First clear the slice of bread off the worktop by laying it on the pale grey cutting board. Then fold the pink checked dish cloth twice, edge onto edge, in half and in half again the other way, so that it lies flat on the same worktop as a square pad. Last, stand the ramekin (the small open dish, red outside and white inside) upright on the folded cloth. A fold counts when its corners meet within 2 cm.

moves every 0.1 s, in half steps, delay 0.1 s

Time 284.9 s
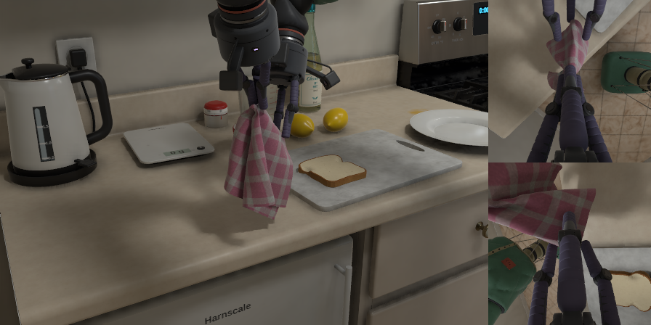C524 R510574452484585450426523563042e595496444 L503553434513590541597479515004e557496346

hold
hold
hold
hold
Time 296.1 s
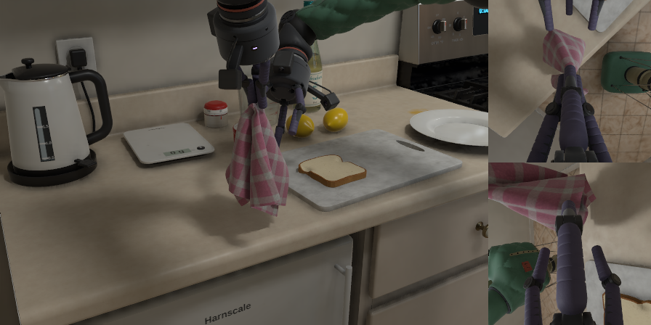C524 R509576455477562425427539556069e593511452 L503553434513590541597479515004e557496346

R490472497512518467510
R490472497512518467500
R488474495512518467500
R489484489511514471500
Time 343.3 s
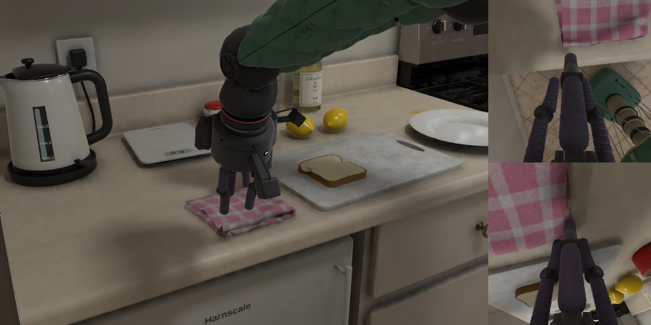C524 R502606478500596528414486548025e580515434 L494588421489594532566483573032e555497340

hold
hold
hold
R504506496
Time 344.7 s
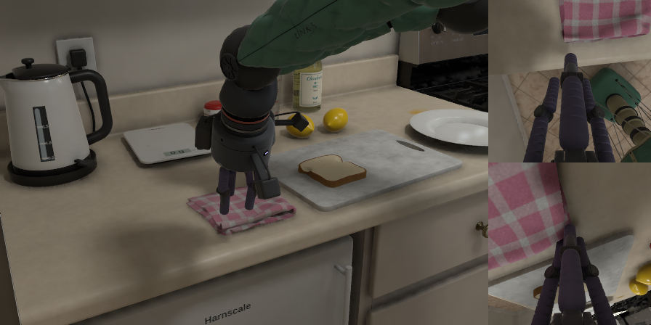C524 R503606477506596527428486567013e578518433 L494588421489594532566483573032e555497340

R506506497500504500500
hold
hold
R504494496
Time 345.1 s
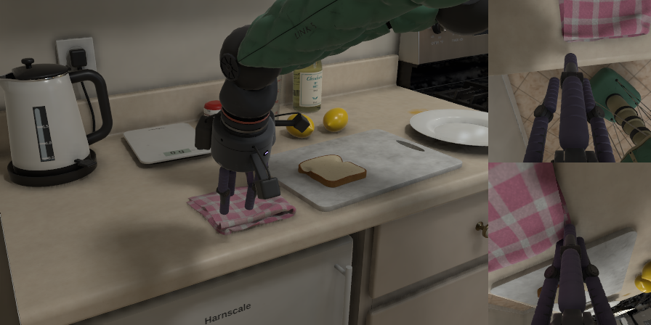C524 R503606478507596527430485570013e578518433 L494588421489594532566483573032e555497340

R502484496
R502470498
R500458502 L502496496
R499448506
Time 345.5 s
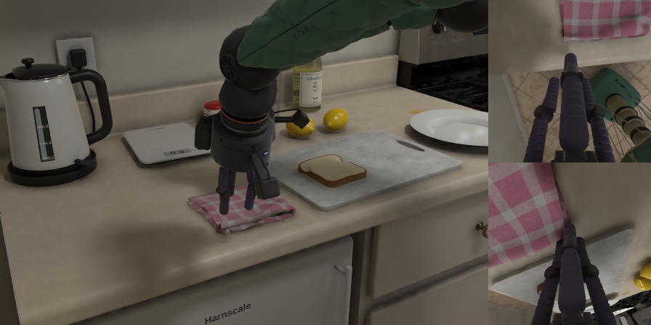C524 R503603478507596527430486570013e579516433 L494588421489594532566483573032e555497340

R497446508
R497460506
hold
hold
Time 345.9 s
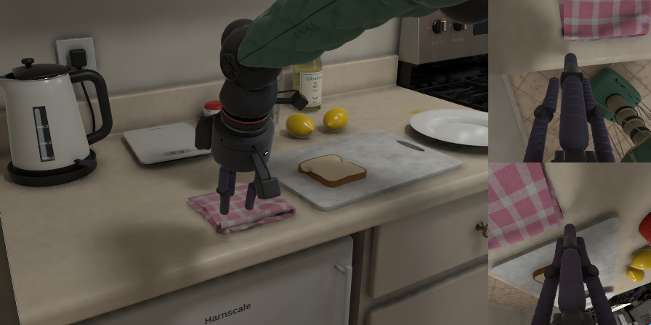C524 R503596479507596527430486570013e579514433 L494588421489594532566483573032e555497340

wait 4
R504496498
hold
hold
hold
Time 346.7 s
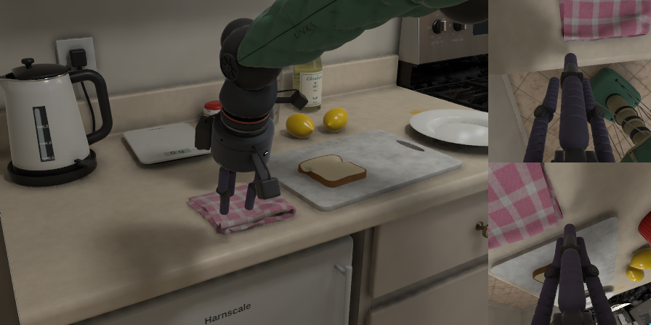C524 R503596479507596527430486570013e579514433 L494588421489594532566483573032e555497340

R504496496502502504500 L488500519503508512500
R504498496501506510506 L475504542504518523500
R506498497502508514500 L470506559505524531500
R506500499502508516500 L467506563505526533500
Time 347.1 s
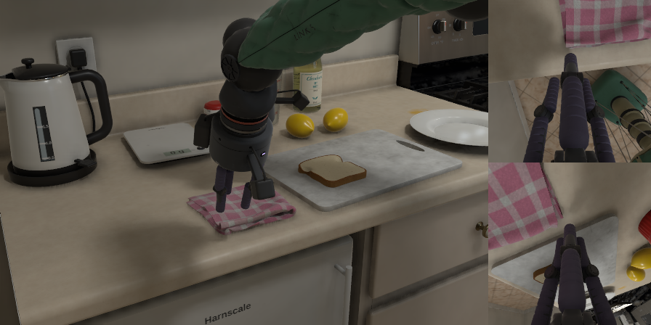C524 R503596479505596528431484571013e580513434 L492589424485593534570486570032e555499342

R506500497502506516500 L467502563504526535500
R504498496502506516512 L465500561504526535500
R504498496502508516500 L464500558504524535500
R504498496502508516500 L462504558505524533500
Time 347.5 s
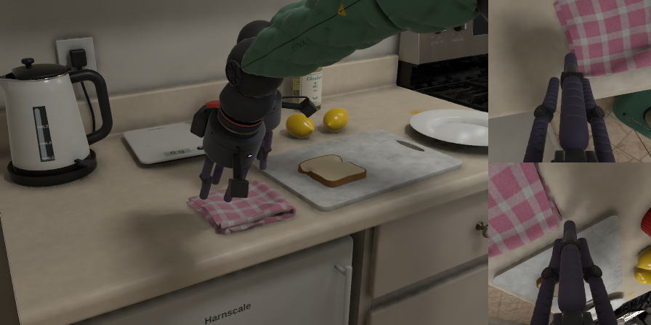C524 R504597479496596529437475574025e586507435 L485590437471587540583502555032e555507350

R506498497500508516500 L464508558507526533500
R506500497500506516509 L463510560506526535500
R506506497502506514500 L466514559506526535500
R504510496502508514500 L466520559504524535500
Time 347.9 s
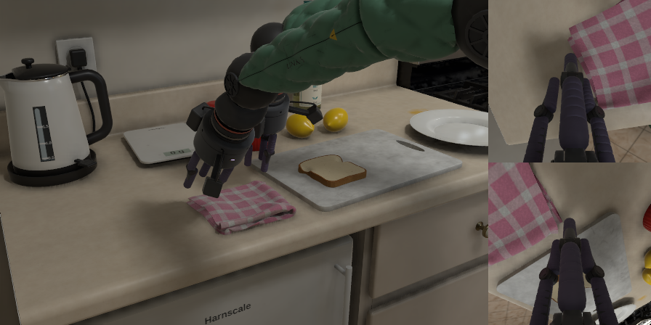C524 R505598479488595530444469576034e590504435 L478592448461579548589518542032e554516356

R504514498502508514500 L468526557505524533500
R504512498501506514500 L470528553505522529500
R504508498 L482520534504514521500
R502502496502502504500
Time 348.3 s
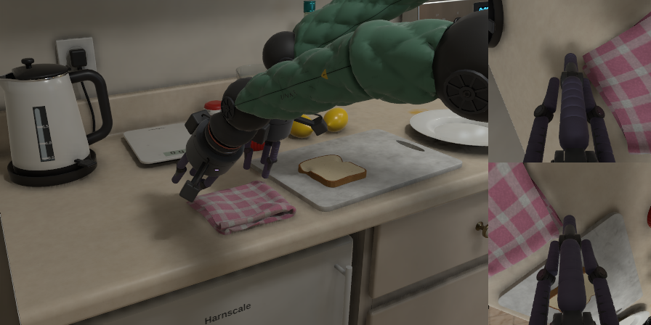C524 R505600479482593532449464578034e592504435 L472597458456571555590533530032e554527361

R502496496
hold
L502498496
hold
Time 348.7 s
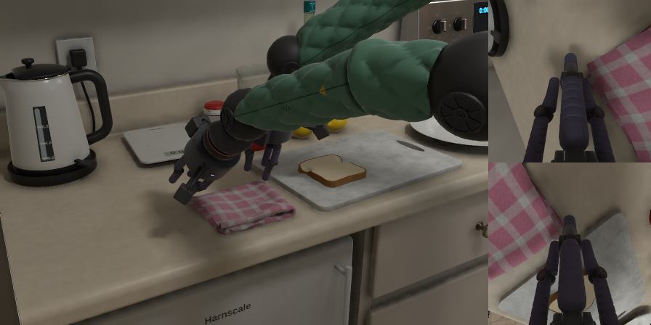C524 R505601479480593533451462578034e592503435 L471598460454568557589537528032e554531362

hold
R496508498 L504506498
R492520497 L504518500
R494526497 L504524500
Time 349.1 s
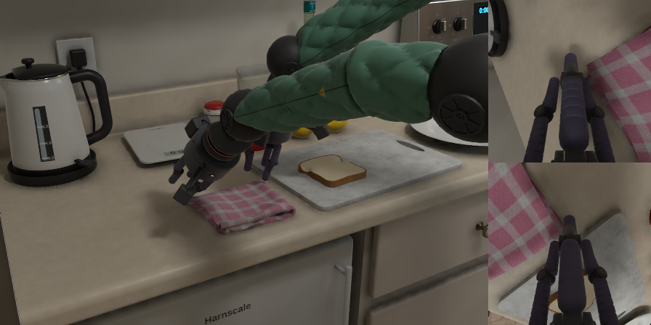C524 R505601479480593532451462578034e592504435 L471599460454568557589537528032e554531362

R498520500e492528499 L502522498
R502510498 L502510496
hold
L506506499
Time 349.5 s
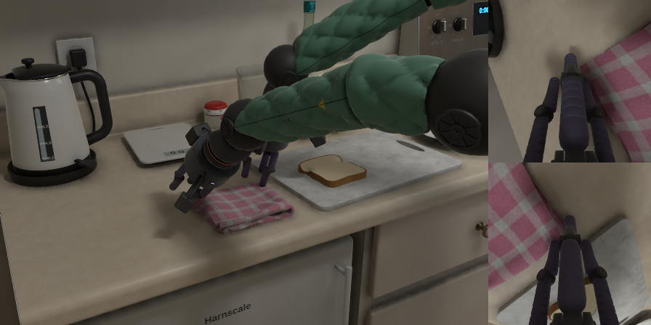C524 R504605479480592532451462578033e591507435 L471602460454568557589537529031e554535363

L510504503
R502504498 L513504505
L513502505
L514500503
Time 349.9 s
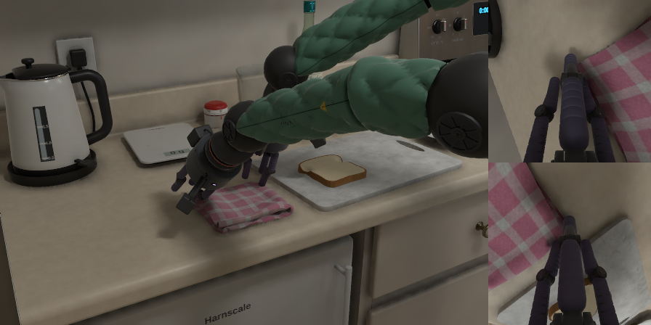C524 R504605480480593532451462578033e590508435 L472603462454568557589537529030e555536364

L514498503
hold
hold
L504498496
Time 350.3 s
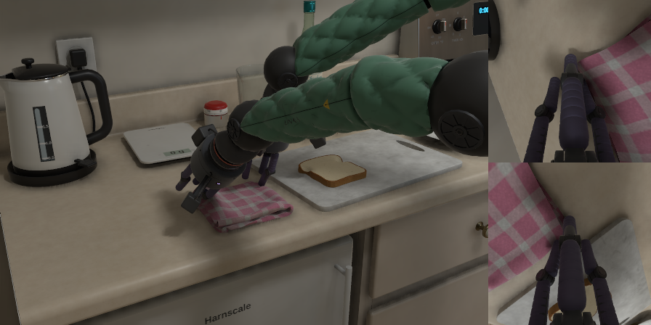C524 R504605480480593532451462578032e590508435 L473603463454568557589537528030e555535364

hold
hold
R502488500 L504498496
R500476502 L506498499
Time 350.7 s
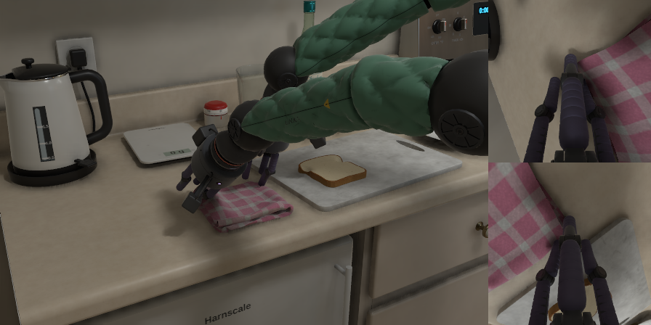C524 R504605480480593532451462578032e591508435 L474603463454568557589537528030e555535364

R491470509
R481474512
R472486517 L504496496
R470494517
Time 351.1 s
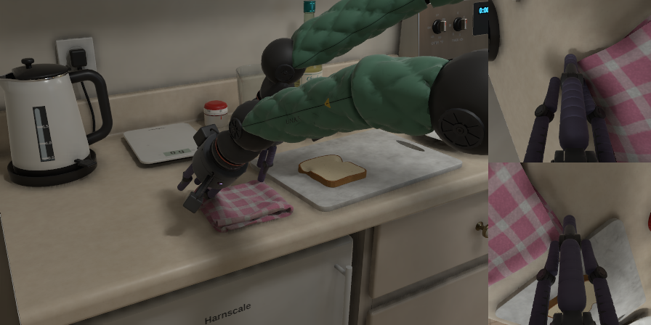C524 R502602482480593532451462578034e589508436 L474603463454568557589537528030e556535364

R481496512
hold
hold
hold
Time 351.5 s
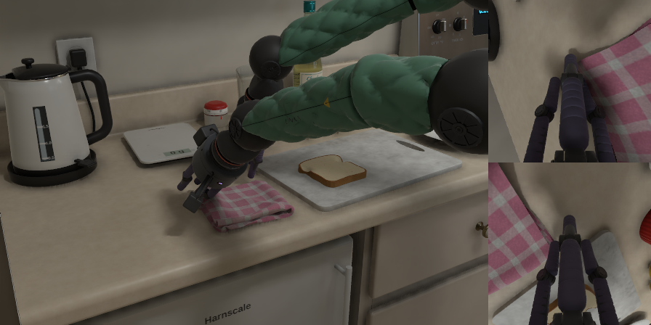C524 R498601484481593532451462578034e587510436 L474603463454568557589537528030e556535364

hold
R511500491499496486500
R520500484497494472492
R526500481496490461500
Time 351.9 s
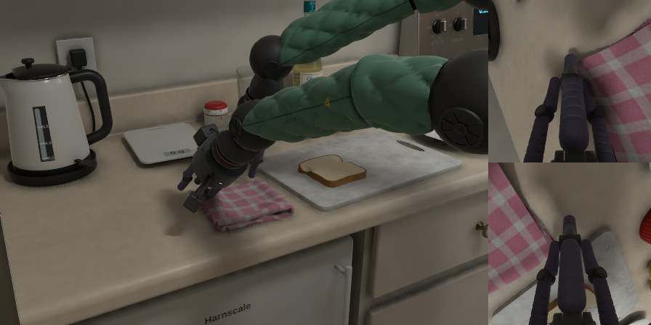C524 R499602483484594532448465578034e585511435 L474603463454568557589537528030e556535364

R528500481498490460500
R528506481498492464500
R524510482499494470500
R515506488500496480500
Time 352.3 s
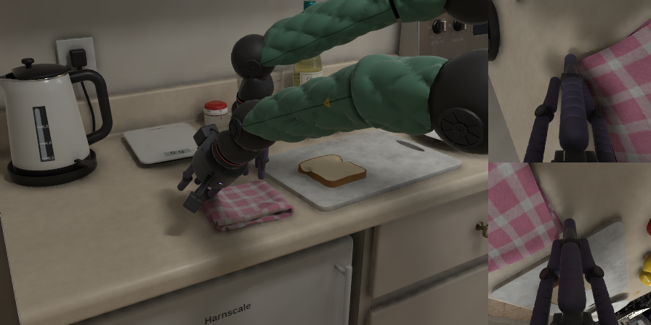C524 R503603481503595530438478575026e580515434 L474603463454568557589537528030e556535364

R509502493
hold
hold
hold
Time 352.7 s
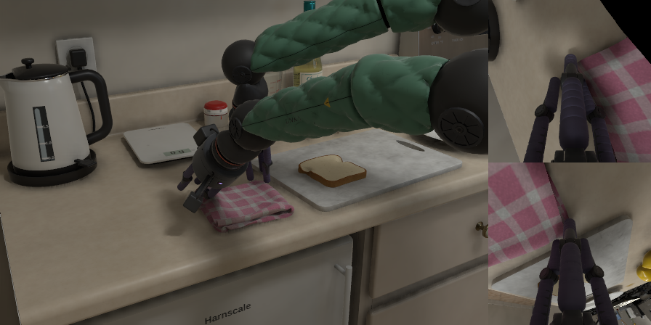C524 R505604480511595530435484574026e578518433 L474603463454568557589537528030e556535364

R500504498498498502500
R500508500496496502500
R502512500
R504508498
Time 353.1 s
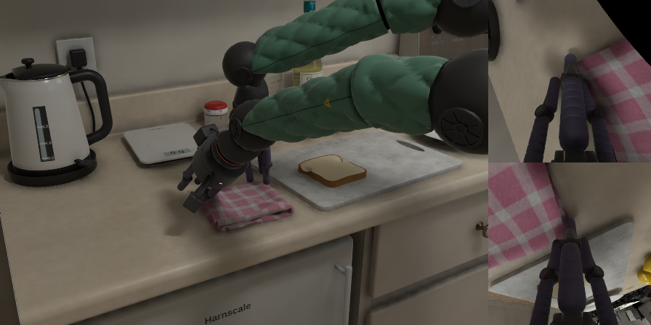C524 R505606480510595528434485573026e578519434 L474603463454568557589537528030e556535364

R504504496
R506502497500504500495
R506502497500512500500
R508502497498520500490
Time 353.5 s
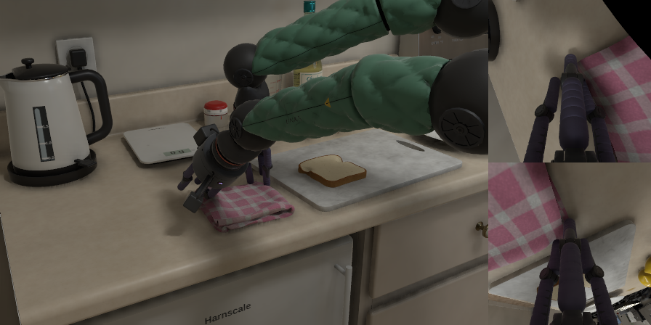C524 R505606480510595528435485574026e578519434 L474603463454568557589537528030e556535364

R508502497498528500500
R510502497498532500500
R509502495498532500500
R509502495498528500500
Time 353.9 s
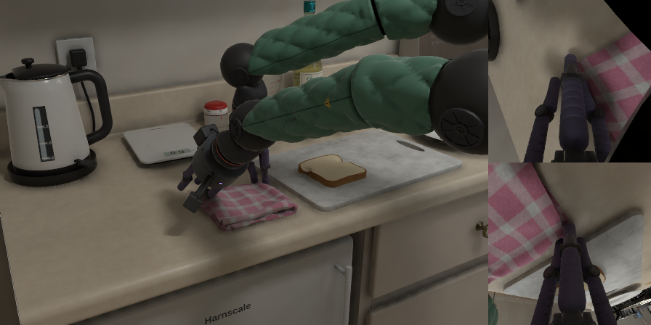C524 R506606480514596524450486586016e577522434 L474603463454568557589537528030e556535364

R507502495500520500500
hold
hold
hold
